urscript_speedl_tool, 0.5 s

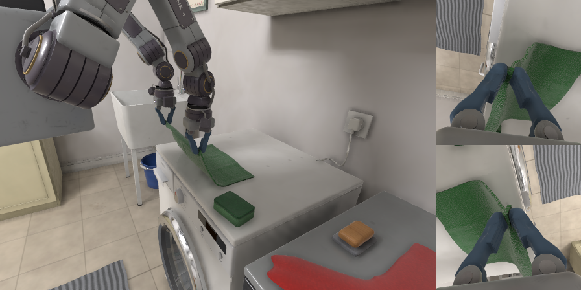R -42 259 565, 1 100 1, -87 1 -49, 4. L -181 259 802, 1 100 0, 87 -1 49, 4. Base. Camera 399, 2 40 92, 100 -5 0

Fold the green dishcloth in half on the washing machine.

speedl(in_tool([0.000, -0.012, 0.000, 0.00, 0.00, 0.00]), a=5) # right
rq_move(236) # right
speedl(in_tool([-0.002, 0.012, 0.000, 0.00, 0.00, 0.00]), a=5) # left
rq_move(255) # left
set_base([0.000, 0.000, 0.000])
